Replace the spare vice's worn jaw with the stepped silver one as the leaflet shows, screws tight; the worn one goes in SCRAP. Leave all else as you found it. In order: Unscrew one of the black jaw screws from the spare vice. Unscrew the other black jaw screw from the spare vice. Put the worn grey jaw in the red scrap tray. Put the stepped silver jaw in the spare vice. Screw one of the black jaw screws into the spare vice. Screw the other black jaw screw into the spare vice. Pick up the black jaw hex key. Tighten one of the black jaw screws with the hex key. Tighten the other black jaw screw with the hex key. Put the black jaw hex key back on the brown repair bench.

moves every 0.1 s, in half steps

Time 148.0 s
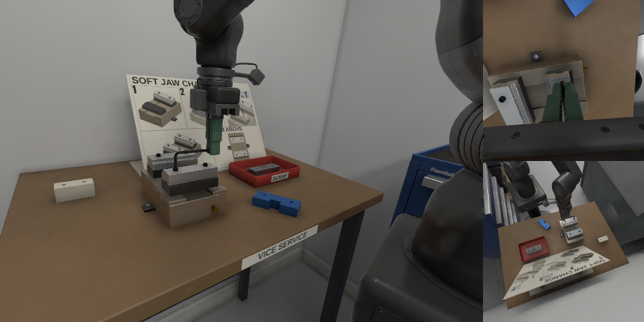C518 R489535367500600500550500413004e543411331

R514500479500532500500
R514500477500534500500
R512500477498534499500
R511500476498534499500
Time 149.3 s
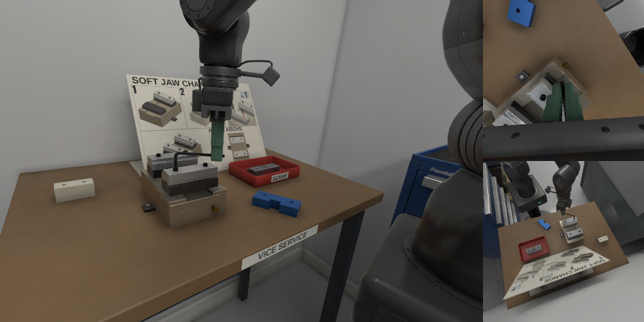C518 R492535358500600501502501400004e546409326

R504500508498484499500
R504500514500478500500
R501498515500476500500
R502498511500484500500
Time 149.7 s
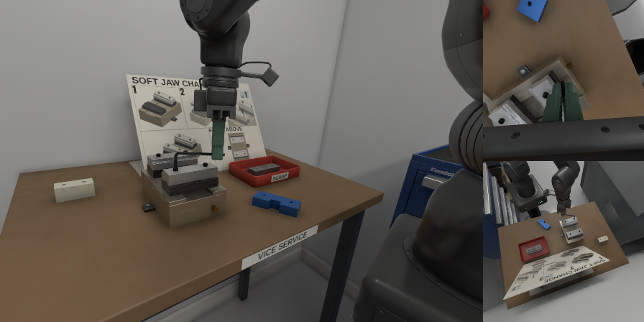C518 R492535361500600500516500401003e546409327

R502496505500492500500
R502492501
R503486499
R503478499
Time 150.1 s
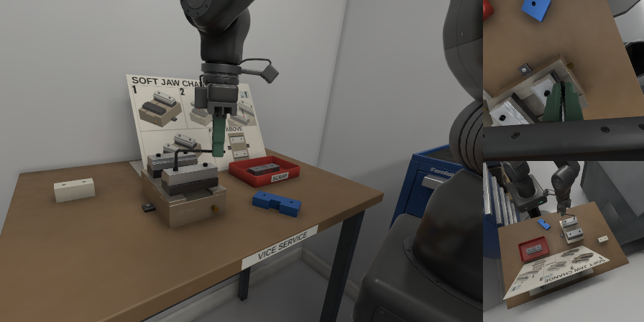C518 R492534361500600500518500402003e547409327

R501474504500494500500
R495482521500466500500
R485490541500436500500
R476494551500418500500
